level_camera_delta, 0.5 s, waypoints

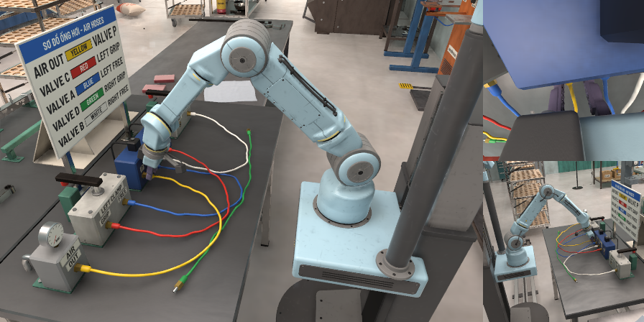R -276 637 833, -30 95 6, 20 0 98, 27. Base. Camera 692, 0 58 82, 100 0 0

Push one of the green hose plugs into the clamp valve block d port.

R520460470500500502500 B500500500
